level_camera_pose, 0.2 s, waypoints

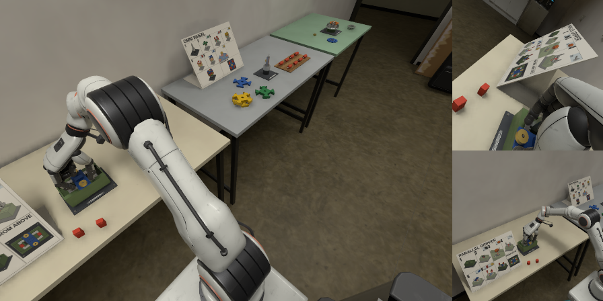R -527 655 440, -2 100 -2, -74 -3 -67, 25, tips 21 34 177, 22 100 178, 9 62 105, -14 57 94, -30 55 85. Base. Camera 756, 0 74 67, 100 0 0
R368664360498600498426497433025t500500500i500500500m500500500r500500500l500500500 B500500500

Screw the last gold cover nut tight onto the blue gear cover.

R368664360498600499426498433025i500499500r500500499l501500500
